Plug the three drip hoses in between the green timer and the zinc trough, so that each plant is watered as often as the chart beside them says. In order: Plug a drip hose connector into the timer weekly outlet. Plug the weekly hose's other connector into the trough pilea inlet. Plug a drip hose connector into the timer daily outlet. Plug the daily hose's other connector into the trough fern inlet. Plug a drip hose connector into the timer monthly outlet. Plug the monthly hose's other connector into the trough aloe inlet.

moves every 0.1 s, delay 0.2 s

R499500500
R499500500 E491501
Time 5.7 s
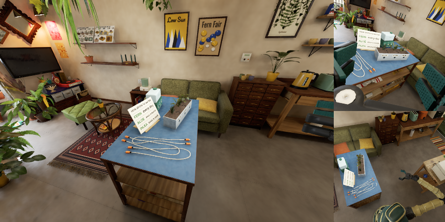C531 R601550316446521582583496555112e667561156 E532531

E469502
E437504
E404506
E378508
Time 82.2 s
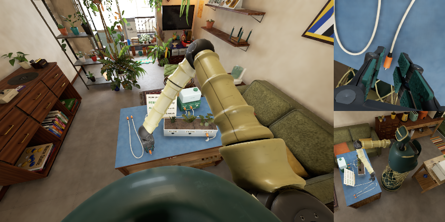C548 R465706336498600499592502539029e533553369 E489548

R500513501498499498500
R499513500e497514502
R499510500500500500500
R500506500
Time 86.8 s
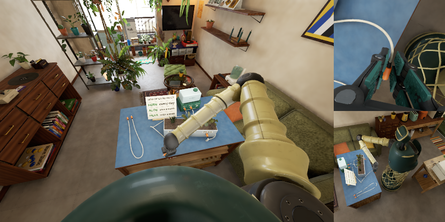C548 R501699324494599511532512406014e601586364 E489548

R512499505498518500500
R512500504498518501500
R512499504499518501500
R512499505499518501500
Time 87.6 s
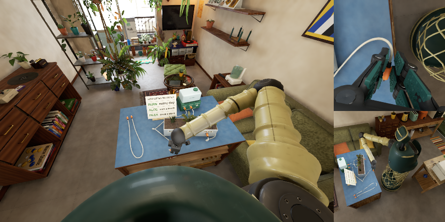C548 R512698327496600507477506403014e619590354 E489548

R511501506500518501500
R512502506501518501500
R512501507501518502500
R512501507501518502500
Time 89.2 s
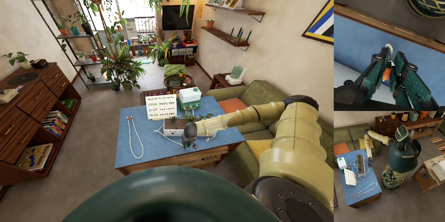C548 R534701341499600508402501479014e645596333 E489548

R518503512500510500500
R518503511
R515502510500501500500
R507501505
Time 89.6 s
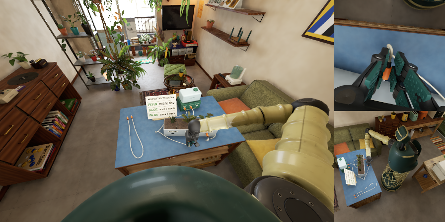C548 R541703346500600507400500501014e650596327 E489548

hold
R500500500
hold
R500500501
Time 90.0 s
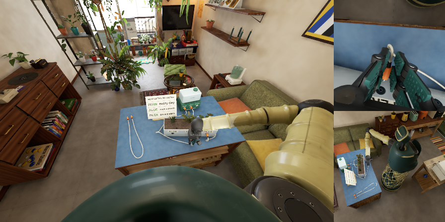C548 R546703348500600507400500502014e652595324 E489548

R499500507
R499500514500501500500
R499500513
R499499509
R500499508
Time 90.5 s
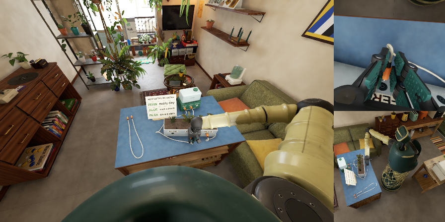C548 R545703352500600506400500502014e652594325 E489548

R500500508
R499501507
R499500506
R500500507
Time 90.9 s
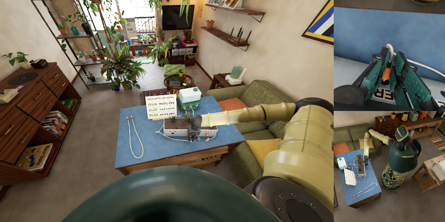C548 R546703356500600506400500502014e651594327 E489548

R501500508e500501500
R501500509e501502499
R501500510
hold
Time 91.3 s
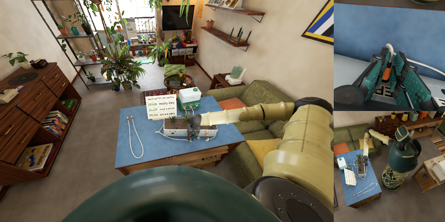C548 R545704358500600506400500502014e650594328 E489548

hold
R501500507
hold
R501500504
R501500501
R501500499
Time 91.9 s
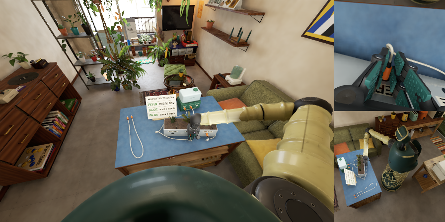C548 R545703359500600505400500502014e650594328 E489548

R500500498
R500500497
hold
hold
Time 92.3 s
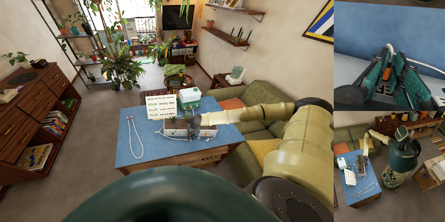C548 R545704358500600507400500502014e650594327 E489548

R500500497499500500514
hold
hold
hold
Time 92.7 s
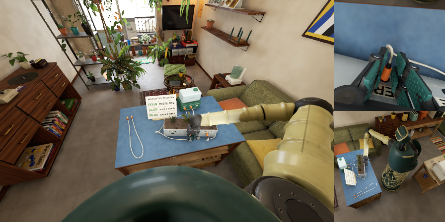C548 R545704357500600506400500502026e650594327 E489548

R500494500
R500484499
R499471498
R498460497e507487492
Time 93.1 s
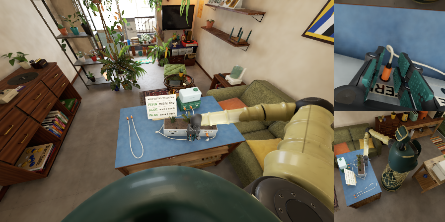C548 R545702357500600506400499502028e651594326 E489548

R498453497e509485490
R497450496e508484491
R493449498502499500503e504484495
R485450502506498500500e499485502
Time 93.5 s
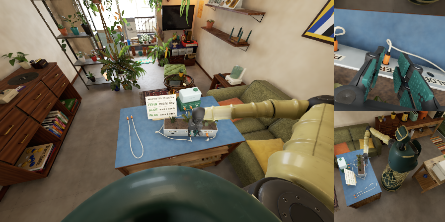C548 R545684356499600507400499502028e654588323 E489548

R477458507509497501506
R470468512512497502500
R467478515512498503507
R466486515511498503500
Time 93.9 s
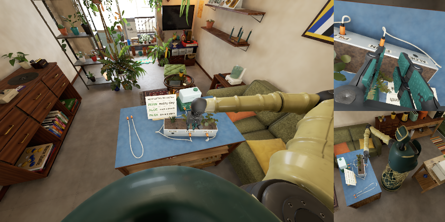C548 R539665357498599515400498499028e654581323 E489548

R462491516508497503503e475499528
R456493517504496503500e466500533
R451495519501496502500e462500536
R449495521501496502500
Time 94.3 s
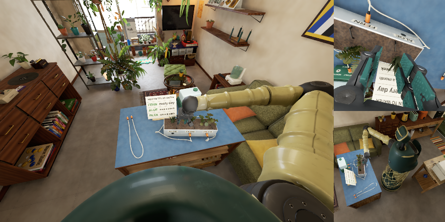C548 R521658365493595531400494494038e645579334 E489548

R450495522501496502505
R451494522501496502500e460496529
R451495522501496502503e460501526
R451496523501496502500e458502524
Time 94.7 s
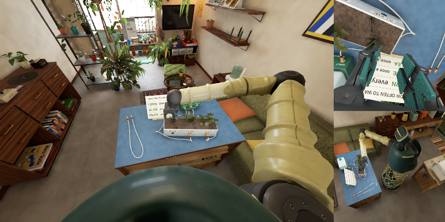C548 R499655374488594531401492488043e626577350 E489548

R451496523501496502500e457500522
R451494522501496502500e459498519
R451494522501496502500e459500518
R452494522501496502500e459500515
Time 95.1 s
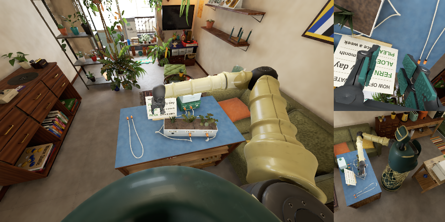C548 R478653384485594531402490482046e607577361 E489548

R452497522502496502500e458500514
R452504521502496501500e456507513
R453508521502496502500e456509511
R455520519502496502500e459514509
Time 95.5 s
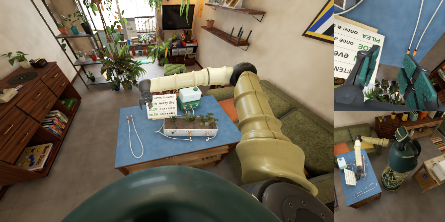C548 R456652394481593531404488476046e588577368 E489548

R460528519502497501500
R465534517501497501500e466523504
R469540514501496501500e470529502
R474547511501496500500e469528501
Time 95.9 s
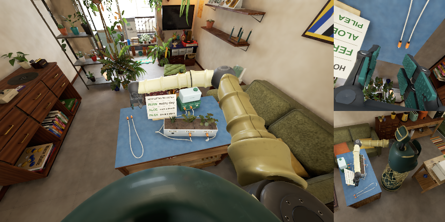C548 R437661403478593531405488471046e569582372 E488548

R476550510499497498500e469527499
R476547509496497496500e461525498
R478545508494497494500e459525496
R481542508494498494500e462525494
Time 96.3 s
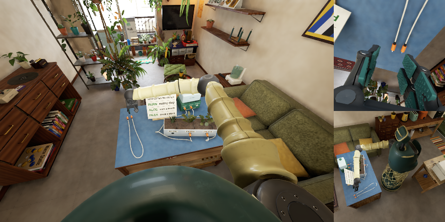C548 R425681407479594528407489466046e553594373 E489548

R485534507496499495500e469521493
R490524506498499498500
R494514503
hold
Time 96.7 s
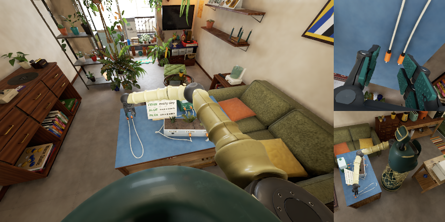C548 R417698411486597519407494464046e537605370 E489548

hold
hold
hold
R499507503498499497491
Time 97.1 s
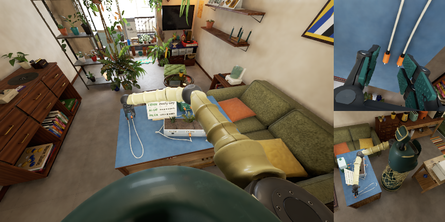C548 R416701411485597519407493464046e534607370 E489548

R499514505495498494482
R497518504493497493500
R498517504494497493500
R499514502495498495500e483512493
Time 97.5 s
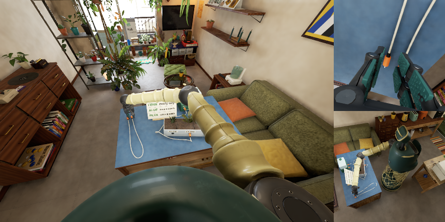C548 R415705413491599514407497462028e530608369 E489548

R500512501497498497500
R501513501499499498500
R500512501
R499509500
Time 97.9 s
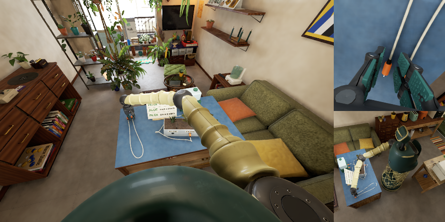C548 R415711414497600507409500459028e522613366 E489548

R500505500
hold
hold
R500503500500500500472
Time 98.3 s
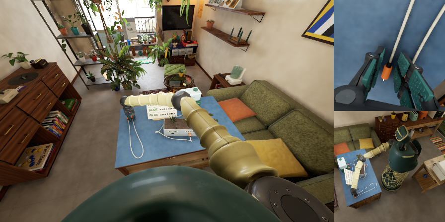C548 R415714414497600507409500459028e519615365 E489548

hold
hold
R501502500
hold
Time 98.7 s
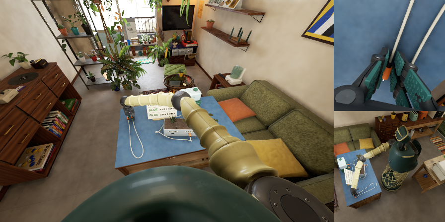C548 R415714414497600506409500459014e519615365 E489548

hold
R505493500
R509482500501500501500e518490507
R511470498505500505500e532483512
R513464494509501508500e545477513
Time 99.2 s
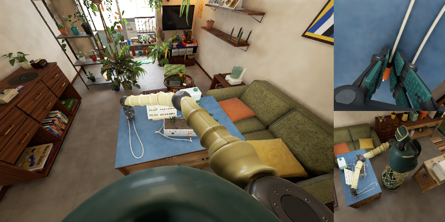C548 R415714414497600507409500459014e521614366 E488548

R513464490512501510500e547475512
R512466486512500511500e546477509
R514466480510500510500e545480506
R519463477507501508500e542479504
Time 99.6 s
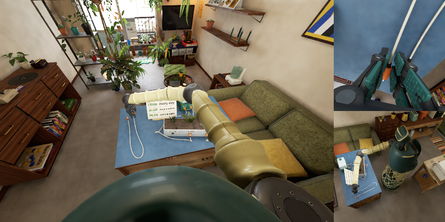C548 R421699412487597520408496460014e538604371 E489548

R527465481504501504500e539480502
R536469488501501500500e540480500
R544475496499501498500e542481498
R549479501499501497500e543481496
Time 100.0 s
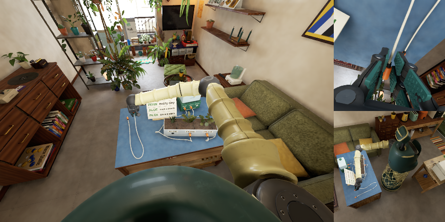C548 R430683403476592532409490460014e558595373 E489548

R551483505500502497500e542484494
R551485507500502497500e542485492
R551487508500502497500e543486490
R550487508500502497500e540486489
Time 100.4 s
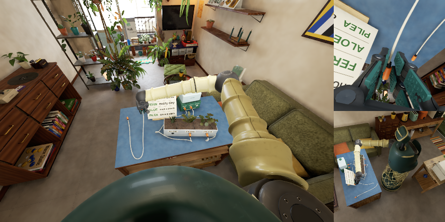C548 R450673402479592533408493462014e577587371 E489548

R549486509500502497500e540489487
R549486510500502497500e539489485
R550488511500502496500e537489485
R552490511500502496500e537490483
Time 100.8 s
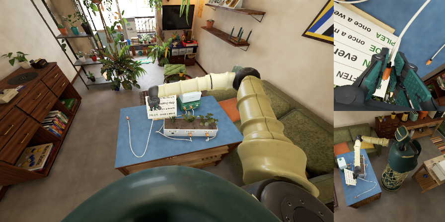C548 R472667405483592535407496464014e596581366 E489548

R553491512500502497500e540490480
R553493512500501497500e538495479
R553493514501502497500e535494479
R552496515501502497500e532496479
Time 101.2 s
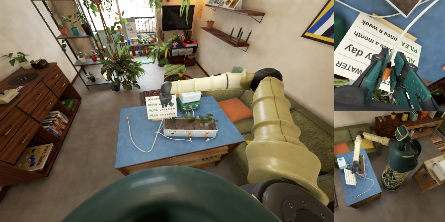C548 R495663410488593535406500467014e614577358 E489548

R551499514501502497500e530499479
R551501514500502497500e530500478
R552500515500502497500e528498478
R553501514501502496500e526500478
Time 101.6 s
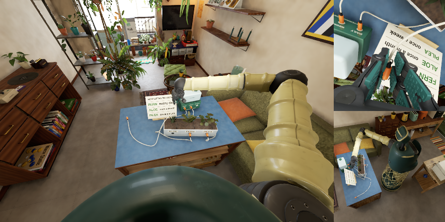C548 R519661416493593537405505469014e629576348 E489548

R551500513501502496500e525500478
R549502512501502497500e523501479
R548508512500502497500e520503481
R546517511500501497500e517506483
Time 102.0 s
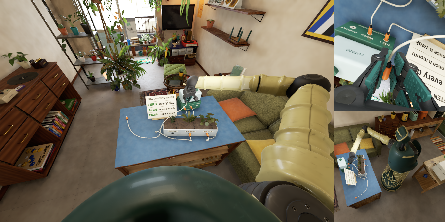C548 R542660423498593537404509472014e640575338 E489548

R541529509501501497500
R534537506500502498500
R527543504496502500500
R522544503492501501500e497515503
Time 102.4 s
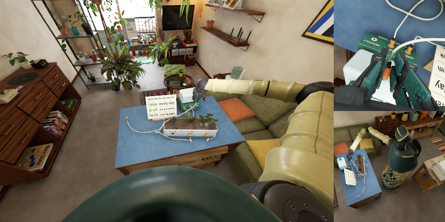C548 R562669428502593538404513474014e647578331 E489548

R519542501488500502500
R517537501485500503500
R516533502485501503500
R515531502488501502500
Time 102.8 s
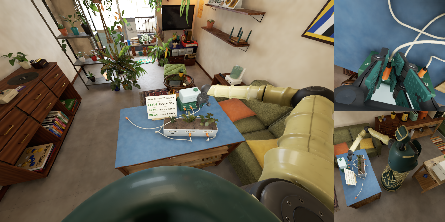C548 R573688429501596526404508474014e646584332 E489548

R512524502494500501500e493513506
R509516501e499511500
R504507501500500500500e500505499
R501501500e500501500
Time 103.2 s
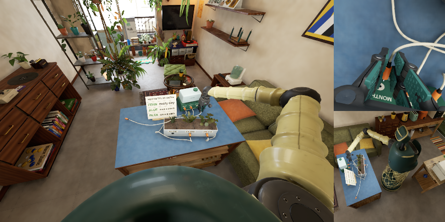C548 R580702430498600509403500474014e642589337 E489548

R499499500
hold
hold
hold
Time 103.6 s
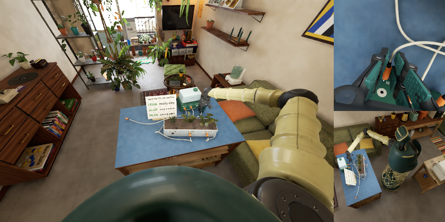C548 R581704430498600509403500474014e642590337 E489548

hold
R499499499
hold
hold
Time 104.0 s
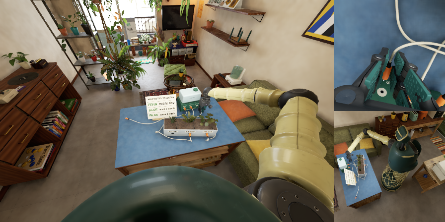C548 R581704430498600509403500474014e641590337 E489548

hold
R496498507
R493497513
R493497513
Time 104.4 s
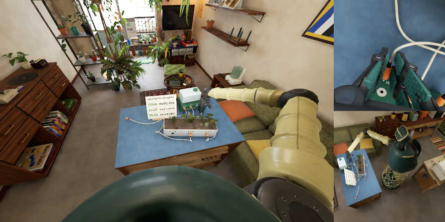C548 R581704430498600509403500474014e641590337 E489548

R495498510
R496498508
R497499507
R497500506
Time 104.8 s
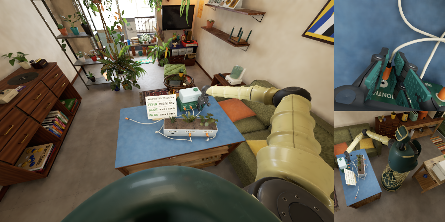C548 R578703436498600508403500474014e637590341 E489548

R497500506
R498498507
R498498508
R497498509
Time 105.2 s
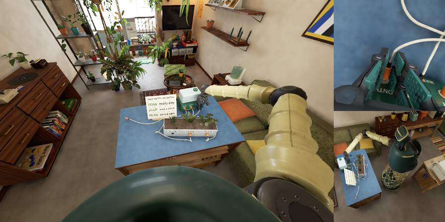C548 R577704438498600508403500474014e635591343 E489548

R497499509
R498499507
hold
hold
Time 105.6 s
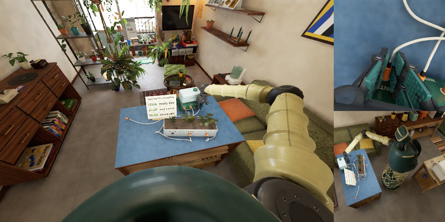C548 R577704440498600507403500474014e633591345 E489548

hold
R498499504
R498499503
R498499502
R498498501e503502497
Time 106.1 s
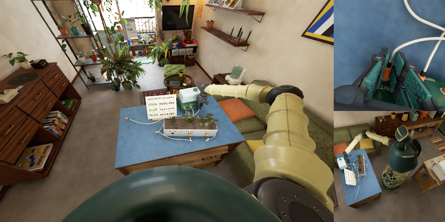C548 R577704440498600507403500474014e633591345 E489548

hold
R498498501501500501500
hold
hold
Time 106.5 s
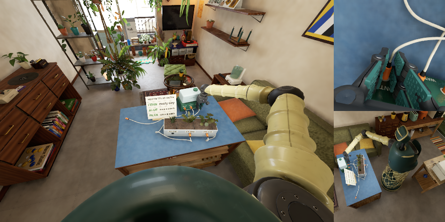C548 R577704440498600508403500474014e633591344 E489548

R498498501501500500515
R498498501501500500514
hold
hold
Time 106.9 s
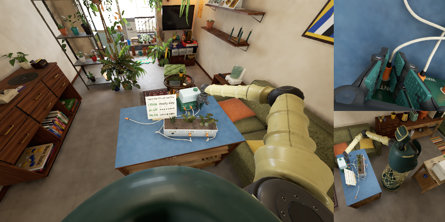C548 R577703440498600508403500474020e634591344 E489548

R500494499
R500485498
R500472497
R500461496501499500500e513485490
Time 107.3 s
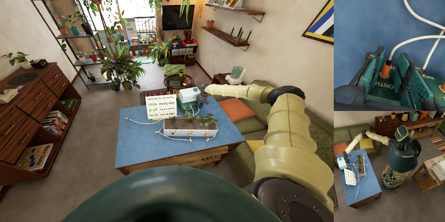C548 R577702440498600509403500474028e634591343 E489548

R500456496505497499503e517484486
R501456497511496497500e521482481
R499457498515496496500e521483480
R495460497516496495500e519486480
